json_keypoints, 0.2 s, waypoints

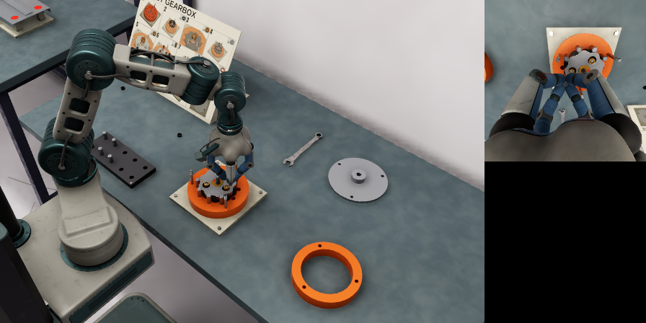R 402 -120 991, 0 1 -100, 71 71 0, 7, tips 0 -13 157, 13 0 157, 0 13 157, -13 0 158. Base. Camera -242 -740 1966, 52 46 -72, 67 -74 0
{"arm": {"points": [402.7, -120.2, 1111.1, 392.7, -129.1, 991.1, 411.7, -110.0, 991.2], "thumb": [0.0, -12.7, 156.9], "index": [13.3, 0.0, 157.5], "middle": [0.0, 13.3, 157.1], "ring": [-12.5, 0.0, 157.8]}, "base": [0.0, 0.0, 0.000]}

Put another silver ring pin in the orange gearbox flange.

{"arm": {"points": [403.6, -127.0, 1085.1, 396.3, -133.8, 965.1, 410.3, -119.5, 965.2], "thumb": [0.0, -6.0, 153.9], "index": [1.6, 0.0, 151.4], "middle": [0.0, 1.7, 151.3], "ring": [0.1, 0.0, 150.5]}, "base": [0.2, 0.0, 0.000]}
